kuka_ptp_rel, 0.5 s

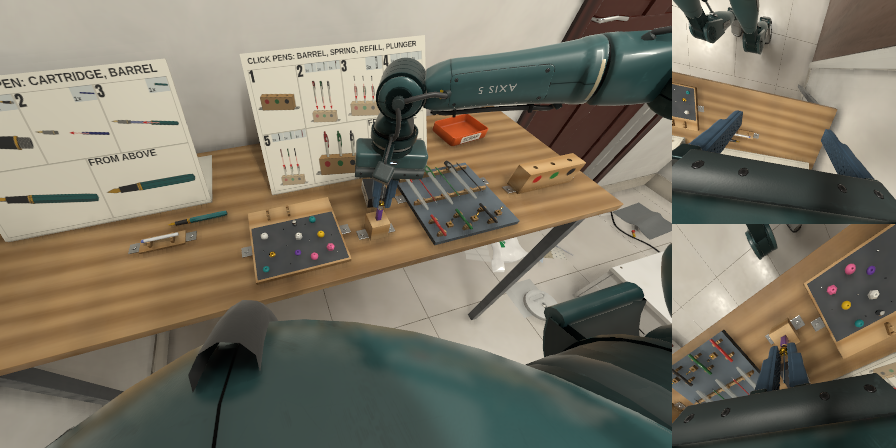R joints 103 49 -110 110 -85 78 -102, 431 -208 101, 0 0 -100, 33 94 0, 12. L joints 8 113 13 120 121 -95 33, 311 364 288, 0 0 -100, 0 100 0, 110. Torso joints 354. Base. Head -16 51. Camera 103 -21 477, 61 -18 -77, -28 -96 0

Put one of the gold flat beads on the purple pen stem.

R: PTP_REL {A1 -0.71, A2 -0.08, A3 -0.28, A4 -0.07, A5 -0.70, A6 -0.64, A7 0.13}
R: GRIP(0.0)
